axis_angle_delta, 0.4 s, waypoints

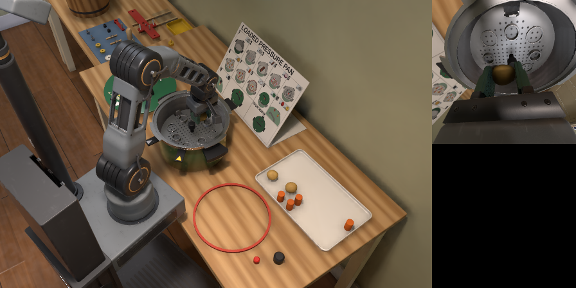R 430 72 191, 2 12 -99, -99 12 0, 39. Base. Camera -262 -660 1254, 46 44 -77, 69 -73 0

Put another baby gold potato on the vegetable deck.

position: -4.6 9.0 -2.4; rotation: 0.10 -0.05 0.99 3.2; gripper: 3.2
base: 0.0 0.0 0.0
